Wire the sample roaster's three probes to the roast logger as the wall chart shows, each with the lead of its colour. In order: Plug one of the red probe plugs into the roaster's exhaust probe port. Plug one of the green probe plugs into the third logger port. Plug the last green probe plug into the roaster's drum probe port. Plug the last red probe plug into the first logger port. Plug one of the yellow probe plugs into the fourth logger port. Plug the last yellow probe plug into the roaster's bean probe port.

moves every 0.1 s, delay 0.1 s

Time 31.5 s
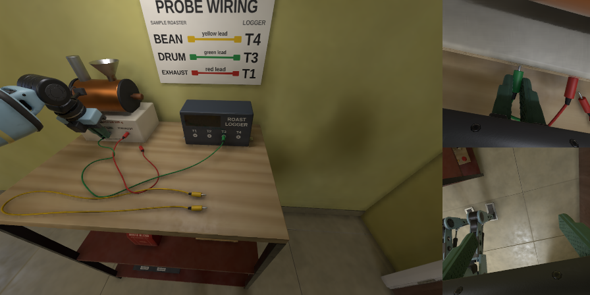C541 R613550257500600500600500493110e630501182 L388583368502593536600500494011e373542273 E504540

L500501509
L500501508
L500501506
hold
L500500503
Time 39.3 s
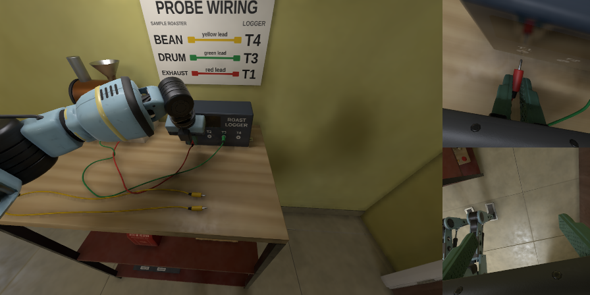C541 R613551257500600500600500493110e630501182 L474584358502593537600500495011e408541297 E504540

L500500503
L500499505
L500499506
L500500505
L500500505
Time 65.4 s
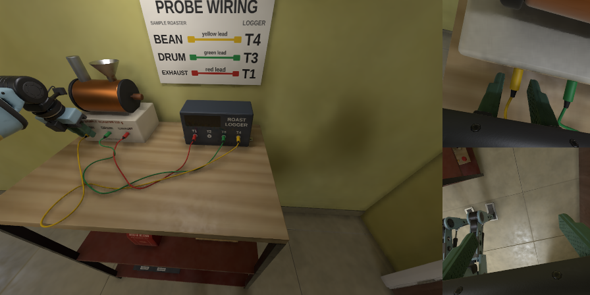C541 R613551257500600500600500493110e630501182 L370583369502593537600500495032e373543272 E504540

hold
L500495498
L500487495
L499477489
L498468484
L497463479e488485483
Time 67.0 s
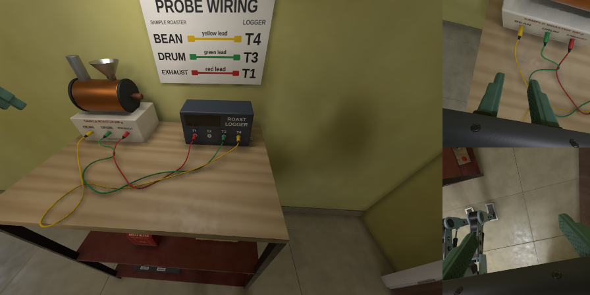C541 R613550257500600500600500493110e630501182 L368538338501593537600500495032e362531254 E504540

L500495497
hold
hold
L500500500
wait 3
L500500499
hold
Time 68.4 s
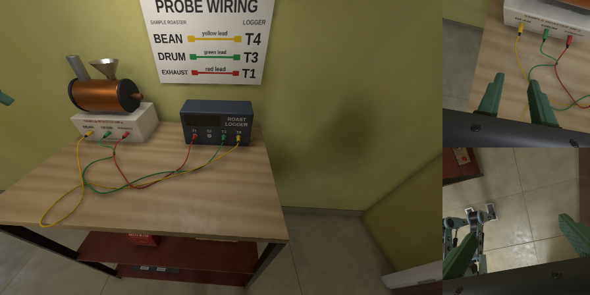C541 R613550257500600500600500493110e630501182 L368536336502593537600500495032e362530254 E504540

hold
hold
hold
hold
hold
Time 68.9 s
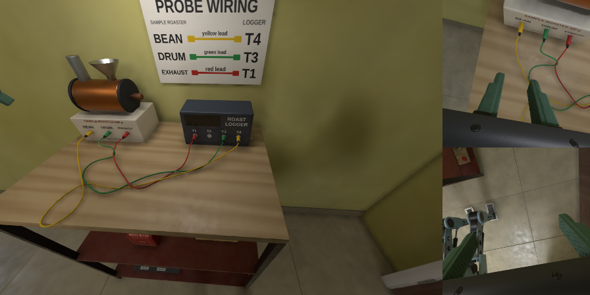C541 R613550257500600500600500493110e630501182 L368536336502593537600500495032e362530254 E504540

done
